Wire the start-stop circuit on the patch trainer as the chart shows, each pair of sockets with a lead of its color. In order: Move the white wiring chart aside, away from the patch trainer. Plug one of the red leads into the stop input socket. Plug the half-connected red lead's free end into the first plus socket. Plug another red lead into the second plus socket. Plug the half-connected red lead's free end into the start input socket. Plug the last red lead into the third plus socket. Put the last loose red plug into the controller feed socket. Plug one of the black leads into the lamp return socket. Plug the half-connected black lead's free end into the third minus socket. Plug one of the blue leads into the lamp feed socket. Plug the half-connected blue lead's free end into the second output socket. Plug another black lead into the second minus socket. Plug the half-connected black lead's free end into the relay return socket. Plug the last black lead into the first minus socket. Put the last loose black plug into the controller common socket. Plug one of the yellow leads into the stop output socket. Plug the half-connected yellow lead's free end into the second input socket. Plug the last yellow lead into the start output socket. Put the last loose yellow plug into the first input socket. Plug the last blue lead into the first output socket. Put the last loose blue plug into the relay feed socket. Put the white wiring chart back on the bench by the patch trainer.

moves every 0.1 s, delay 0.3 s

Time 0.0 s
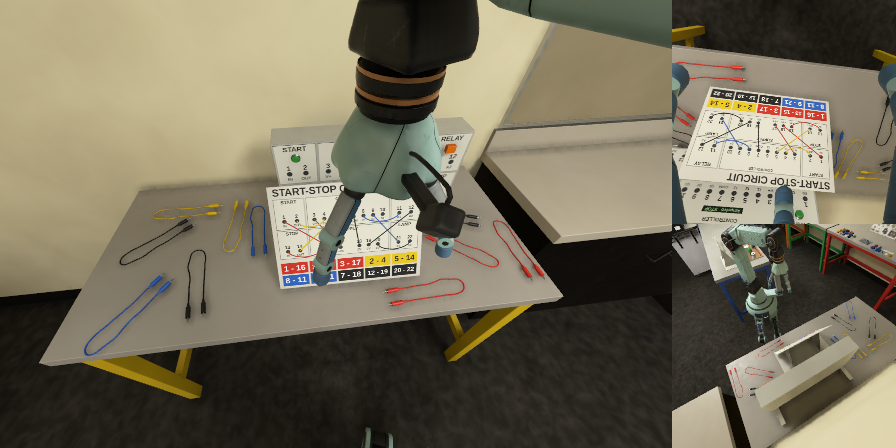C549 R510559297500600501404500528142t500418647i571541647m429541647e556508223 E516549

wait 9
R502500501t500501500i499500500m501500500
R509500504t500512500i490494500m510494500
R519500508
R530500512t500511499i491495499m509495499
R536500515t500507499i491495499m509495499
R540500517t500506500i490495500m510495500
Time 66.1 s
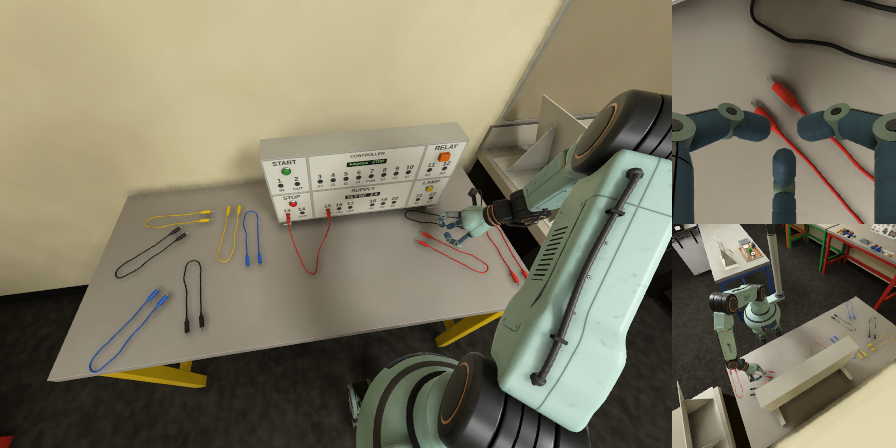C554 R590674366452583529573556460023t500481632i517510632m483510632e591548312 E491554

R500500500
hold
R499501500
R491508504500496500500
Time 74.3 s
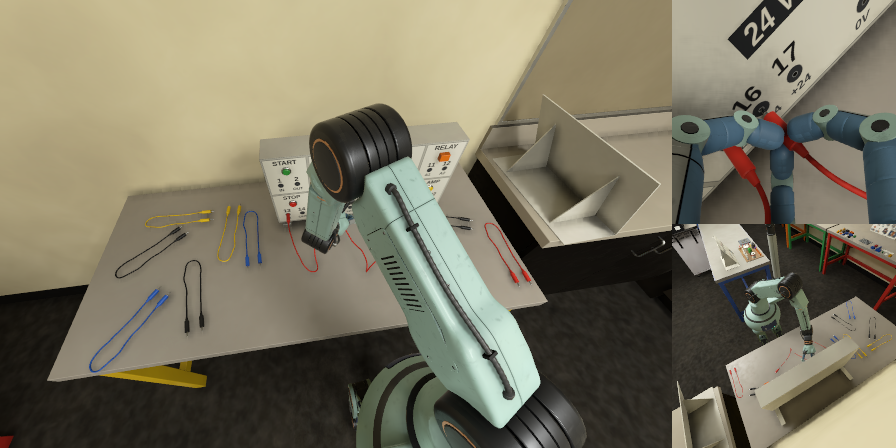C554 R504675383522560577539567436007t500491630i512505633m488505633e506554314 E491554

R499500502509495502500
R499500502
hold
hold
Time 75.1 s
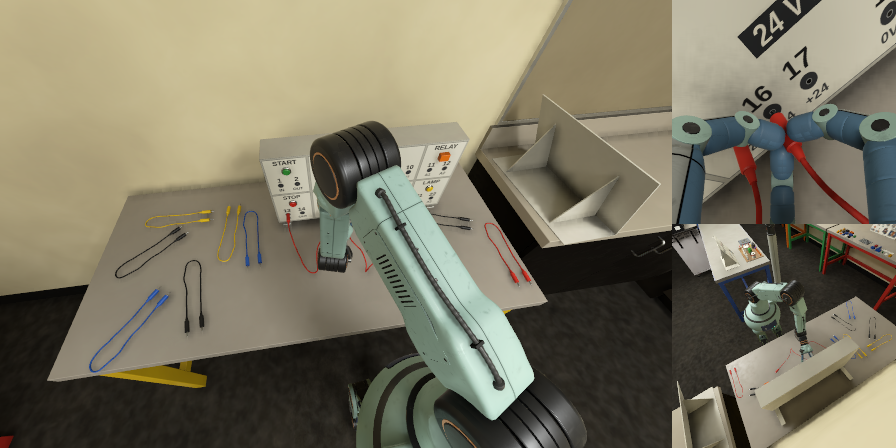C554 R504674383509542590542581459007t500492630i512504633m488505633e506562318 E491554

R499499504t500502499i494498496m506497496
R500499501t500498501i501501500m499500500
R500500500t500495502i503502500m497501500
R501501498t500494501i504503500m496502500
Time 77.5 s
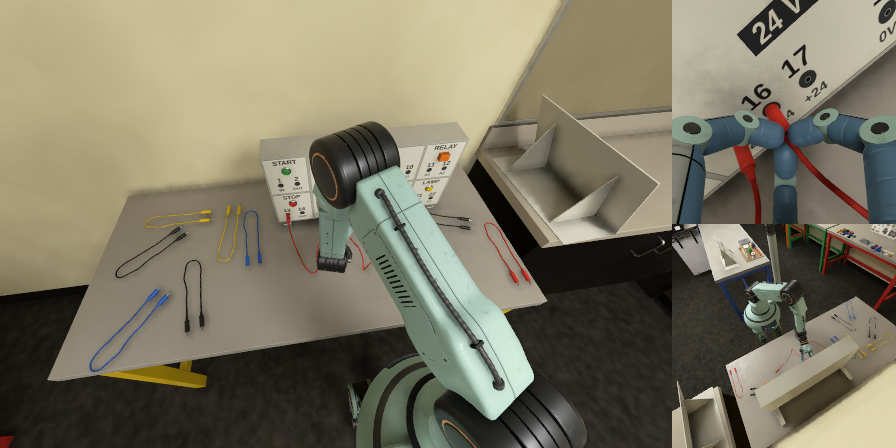C554 R504674383509542590542580458005t500491631i510506632m491507631e505562318 E491554

R500500503
R500500502t500499500i498498499m502498499
R500500501t500494500i503502499m496501500
Rt500490501i507504500m493504500
R500500499t500491501i508505501m492505501
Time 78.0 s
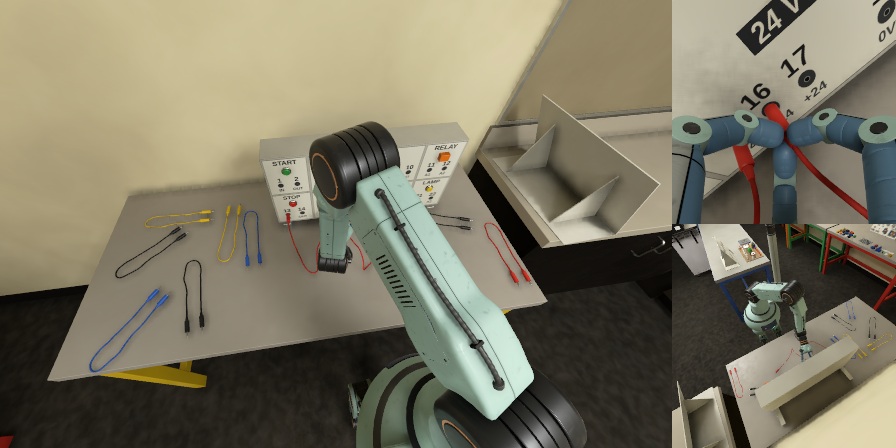C554 R504674383509542590542581459005t500491632i510506632m491506632e505562318 E491554

R500499495
R499497493m497501501
R499495491i501500500
R499492488
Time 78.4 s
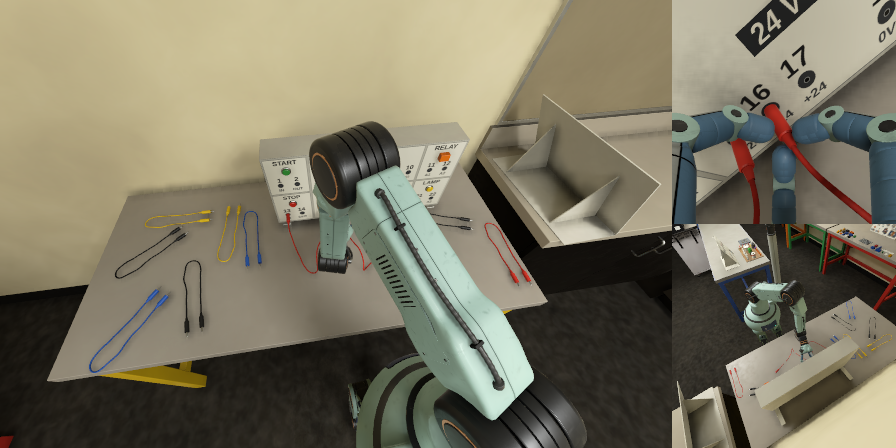C554 R504674382509542590542581459019t500482633i515509632m485509632e505562318 E491554

R498490485500501500500
R500489481499505502500
R506488478497511506500
R517486476495518510500
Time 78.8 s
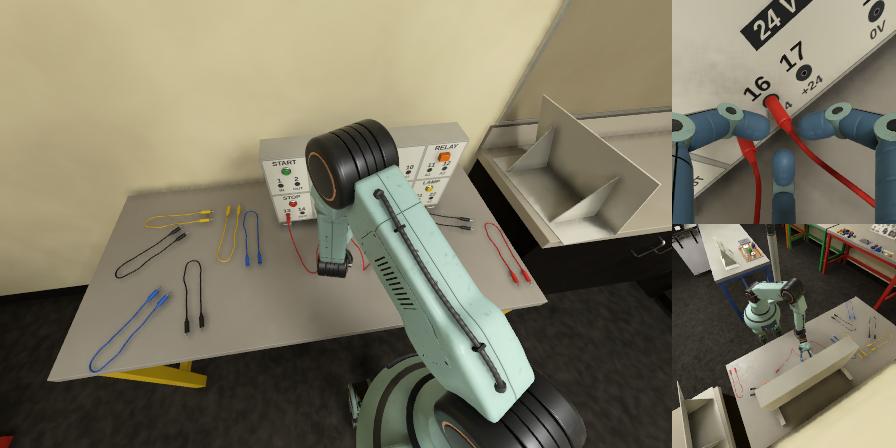C554 R504672378509542591542581459024t500480633i518510633m482510633e504560316 E491554

R529484475493525513500
R540485480492530515500
R549487487491533517500
R554492495491533518500
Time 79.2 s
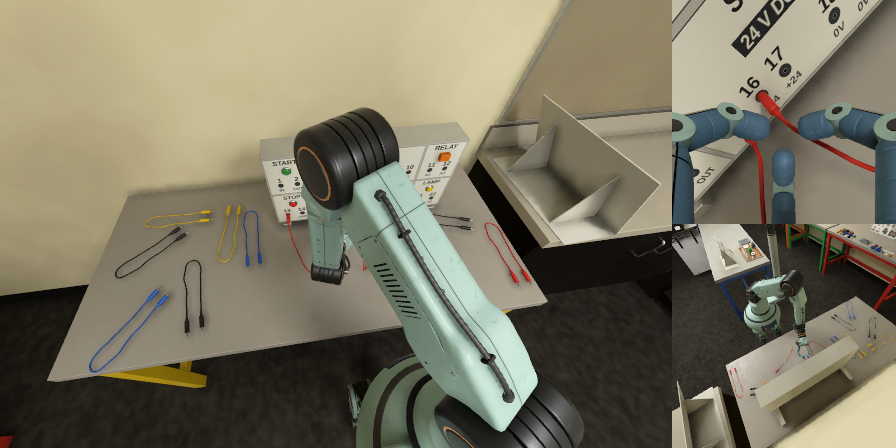C554 R507667369519546587528582450024t500480633i518510633m482510633e503551309 E491554

R558496500490534519500
R559502504490534518500
R556508506491533517500
R550516506492530516500
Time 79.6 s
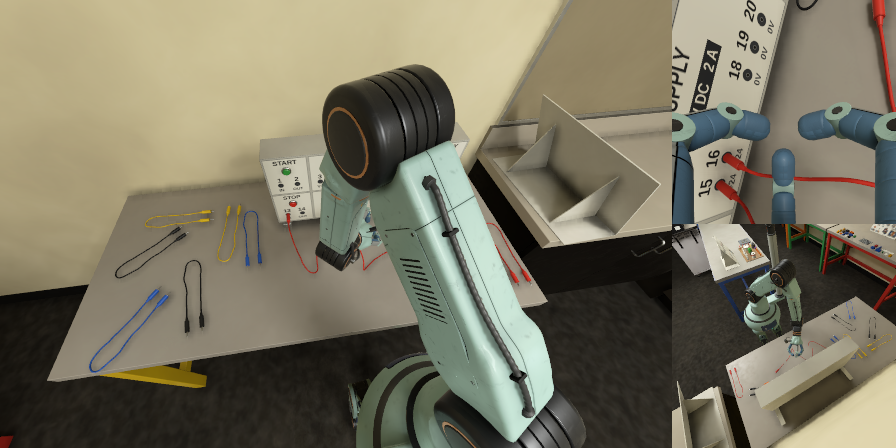C554 R528662362541563566482576438024t500480633i518510633m482510633e514538305 E491554

R541522506493525514500
R529524505495519511500
R516521504497512507500
R507512502498506503500
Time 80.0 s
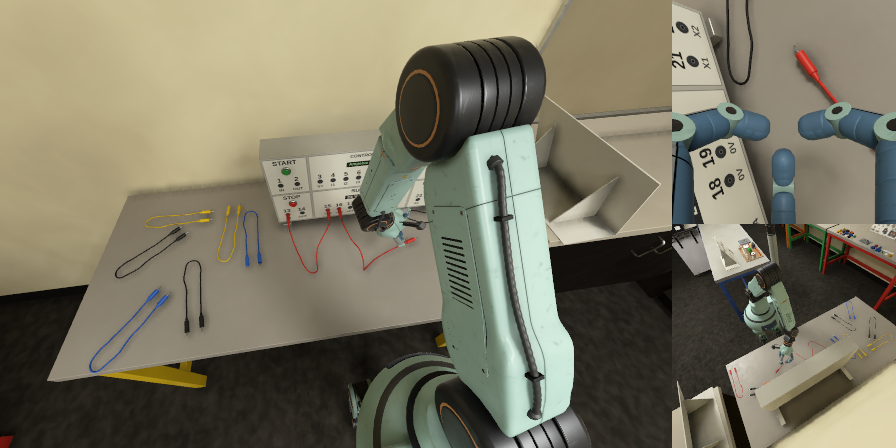C554 R552666362546582535436558449024t500480633i518510633m482510633e532534310 E491554

R502504500
hold
hold
hold
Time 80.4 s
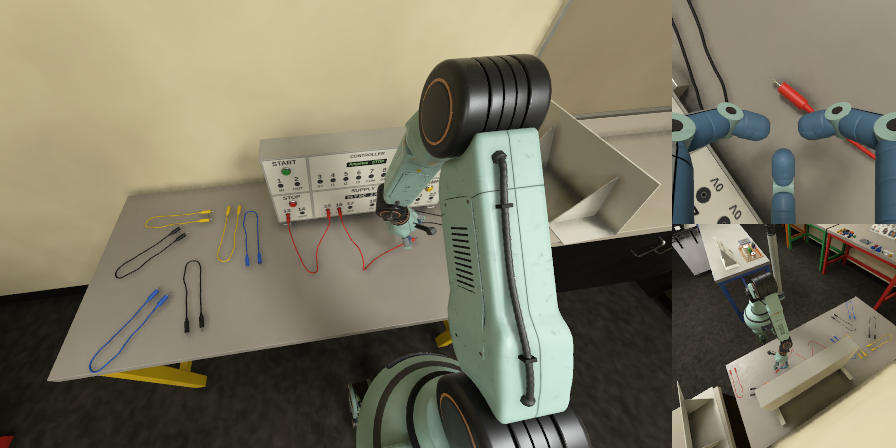C554 R560675363542588521421547461024t500480633i518510633m482510633e539540316 E491554

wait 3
R499499500
hold
R500500500
hold
